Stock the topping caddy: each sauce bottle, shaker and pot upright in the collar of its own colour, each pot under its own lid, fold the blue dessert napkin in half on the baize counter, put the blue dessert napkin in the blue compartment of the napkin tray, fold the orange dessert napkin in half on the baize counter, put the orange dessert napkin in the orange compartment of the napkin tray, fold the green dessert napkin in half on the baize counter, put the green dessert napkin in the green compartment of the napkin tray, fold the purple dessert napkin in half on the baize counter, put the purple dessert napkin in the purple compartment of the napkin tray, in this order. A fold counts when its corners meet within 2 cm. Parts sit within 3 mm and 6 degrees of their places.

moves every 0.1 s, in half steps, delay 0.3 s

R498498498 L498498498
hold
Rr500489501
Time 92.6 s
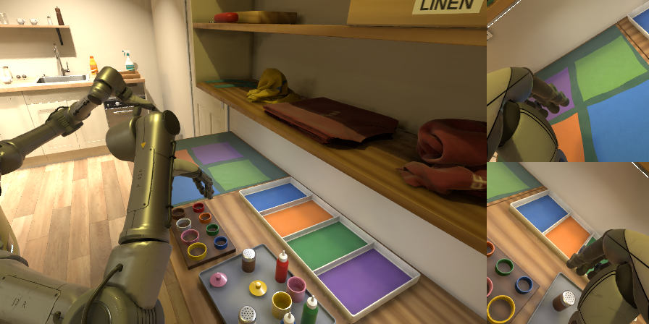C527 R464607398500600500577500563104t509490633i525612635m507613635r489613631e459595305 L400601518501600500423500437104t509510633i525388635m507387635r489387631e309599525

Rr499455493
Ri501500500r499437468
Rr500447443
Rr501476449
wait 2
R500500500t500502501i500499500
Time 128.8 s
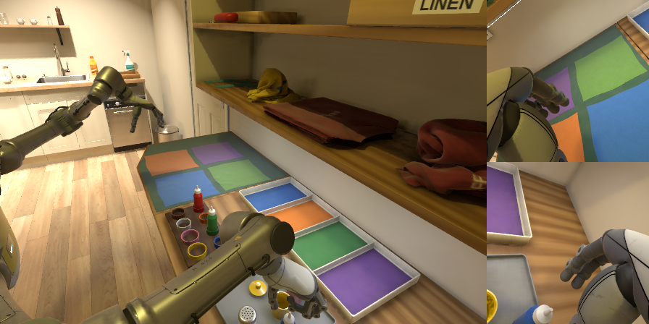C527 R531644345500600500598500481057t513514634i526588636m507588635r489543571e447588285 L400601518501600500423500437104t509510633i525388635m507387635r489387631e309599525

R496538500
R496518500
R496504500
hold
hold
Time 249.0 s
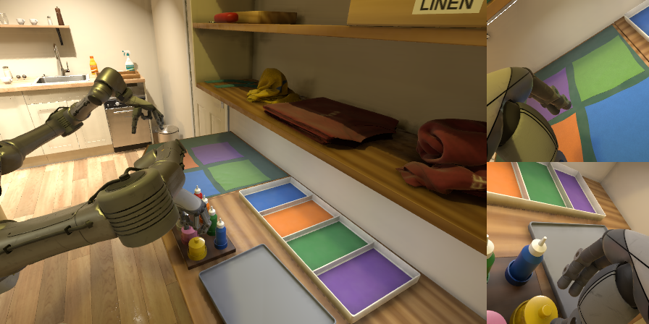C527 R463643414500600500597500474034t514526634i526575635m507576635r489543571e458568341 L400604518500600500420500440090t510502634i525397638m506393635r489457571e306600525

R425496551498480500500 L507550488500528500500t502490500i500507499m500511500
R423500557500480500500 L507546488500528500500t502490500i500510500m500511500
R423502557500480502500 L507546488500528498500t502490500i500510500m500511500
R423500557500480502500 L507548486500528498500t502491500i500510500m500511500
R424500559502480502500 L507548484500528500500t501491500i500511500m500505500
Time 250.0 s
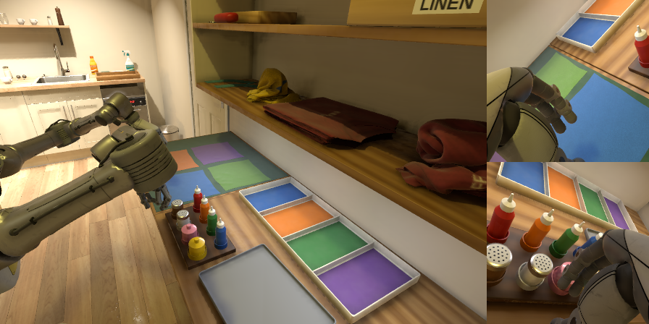C527 R424640439501600499600499505034t514526634i526575635m507576635r489543571e448563378 L404629512500600500401500485038t514476634i526422636m506423635r489457571e301616526

R427528549 L509548485500528498500t500497500i500502500m500502500r500500501
R425532551 L507548486500528500500t500502500m500499500
R433530548 L507544486500526500500t500501500m500499500
R442528540 L505538486500522500500
R458520529 L505528490500516500500
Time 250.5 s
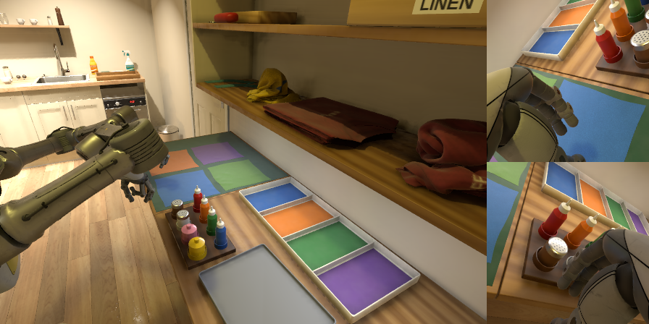C527 R404646453501600499599500513034t514526634i526575635m507576635r489543571e437568399 L407643509500600499401500511032t515473634i526424635m507425635r489457572e301624525

R469512518 L503518492500512500500
R483506509 L502508494
L500502496
R500498498
hold
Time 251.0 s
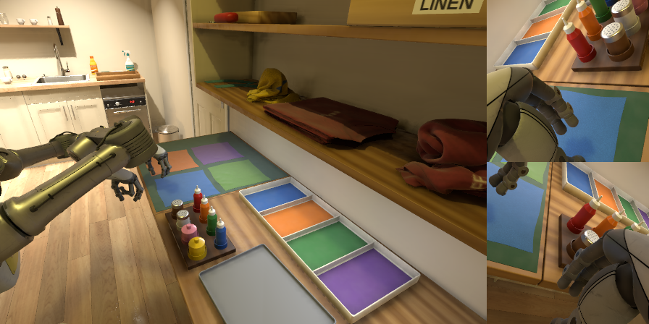C527 R392651462501600499599500513034t514526634i526575635m507576635r489543571e428572409 L408651507500600499404500527033t515474634i526424635m507424635r489457572e302628524

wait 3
L500496496
hold
L500496496
hold
hold
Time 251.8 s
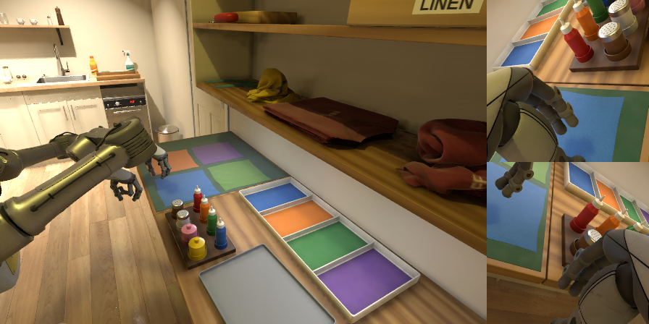C527 R392652463500600500599500513034t514526634i526575635m507576635r489543571e428572409 L408651507500600499404500527033t515474634i526424635m507424635r489457572e302628524

B500501499
B500505497
B501511492
B502518487
B503526482
B504533478
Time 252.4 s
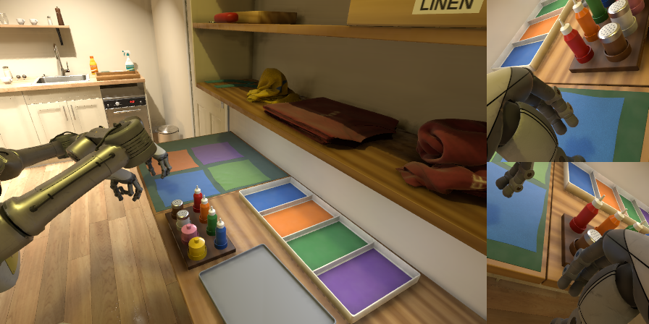C527 R392651463500600500599500512034t514526634i526575635m507576635r489543571e428572410 L408651507500600499404500528033t515474634i526424635m507424635r489457572e302628526

B505539473
L498498498 B506545468
B507550464
B507555461
B508560458
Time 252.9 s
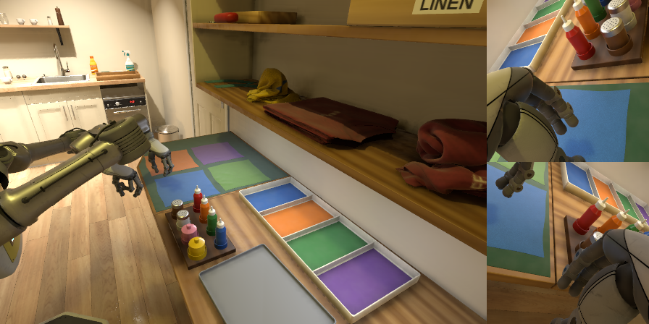C527 R390651472500600500600500503034t514526634i526575635m507576635r489543571e421572415 L410651514500600499407500536033t515474634i526424635m507424635r489457572e306628542

B509564456
B510566454
B510568452
B510570450
B510571450
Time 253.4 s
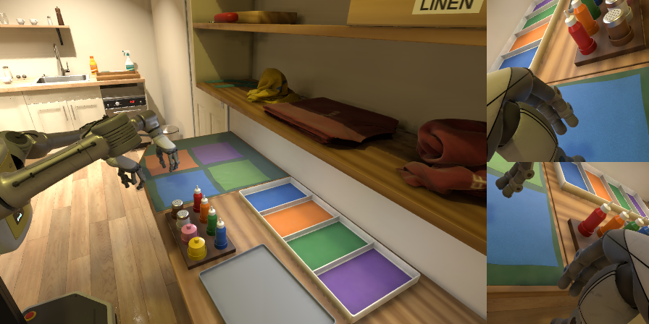C527 R389651487500600499599500487034t514526634i526575635m507576635r489543571e411572426 L416651526500600499413500550033t515474634i526424635m507424635r489457572e317628569

B510571450
B510570451
B510569452
B509567453
B509563455
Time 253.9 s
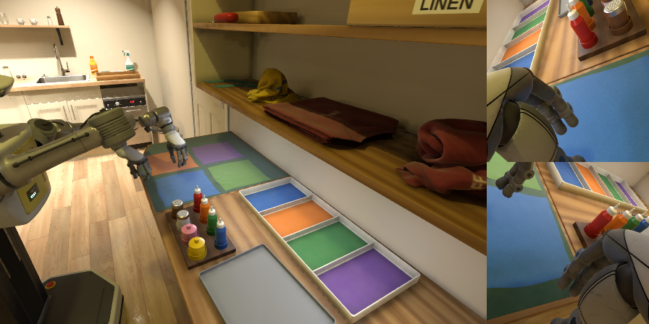C527 R392651504500600499595500470034t514526634i526575635m507576635r489543571e402572440 L424651538500600499424500565033t515474634i526424635m507424635r489457572e336628598

B508559458
B508555462
B507550465
B506544469
B504538473
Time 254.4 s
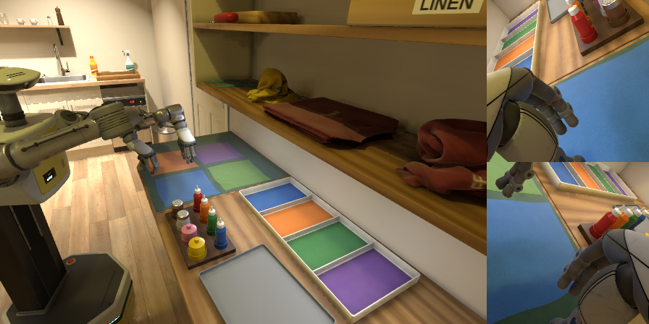C527 R396652519500600499589500455034t514526634i526575635m507576635r489543571e396572454 L434651547499600499435500576033t515474634i526424635m507424635r489457572e356628620

B504532477
B503526482
B502518487
B501511492
hold
